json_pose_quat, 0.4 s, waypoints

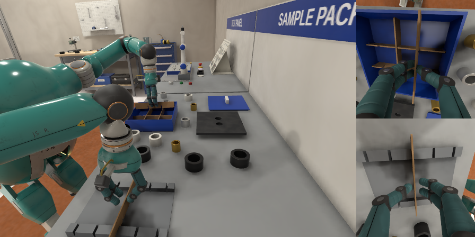R 573 -154 895, -10 -2 -99, -95 -28 10, 13, tips 0 -16 145, 12 15 147, -12 15 146. L 389 342 923, 8 -12 -99, -30 94 -14, 0, tips 0 8 144, 12 -6 146, -12 -6 146. Base. Camera 831 -398 1247, -36 83 -43, 93 37 -5
{"right": {"position": [0.573, -0.154, 0.895], "rotation": [0.039, 0.801, -0.597, -0.033], "gripper": 0.013, "thumb": [0.000, -0.016, 0.145], "index": [0.012, 0.015, 0.147], "middle": [-0.012, 0.015, 0.146]}, "left": {"position": [0.389, 0.342, 0.923], "rotation": [0.033, -0.154, 0.985, -0.066], "gripper": 0.000, "thumb": [0.000, 0.008, 0.144], "index": [0.012, -0.006, 0.146], "middle": [-0.012, -0.006, 0.146]}, "base": [0.000, 0.000, 0.000]}

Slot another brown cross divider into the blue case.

{"right": {"position": [0.573, -0.154, 0.884], "middle": [-0.012, 0.014, 0.146]}, "left": {"position": [0.391, 0.341, 0.906], "rotation": [0.014, -0.156, 0.985, -0.069], "thumb": [0.000, -0.015, 0.131], "index": [0.012, 0.012, 0.136], "middle": [-0.012, 0.012, 0.136]}}
